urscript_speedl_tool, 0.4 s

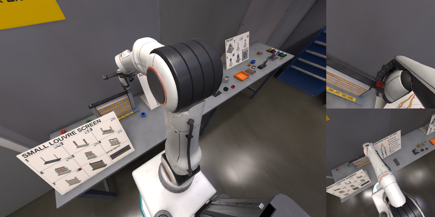R -242 546 598, 0 100 0, -45 0 89, 18, tips 17 48 176, 35 84 178, 9 91 178, -14 61 80, -31 60 72. Base. Head -34 52. Camera 778, 0 79 62, 100 0 0

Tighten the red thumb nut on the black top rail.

speedl(in_tool([0.000, 0.000, 0.000, 0.00, 0.00, 0.00]), a=5)
rq_move(198)
set_thumb([0.001, -0.022, 0.001])
set_index([0.001, 0.022, 0.001])
set_middle([0.000, 0.017, 0.001])
set_ring([0.000, -0.002, 0.006])
set_little([-0.001, -0.002, 0.005])
set_base([0.000, 0.000, 0.000])
set_head([0.00, 0.00])
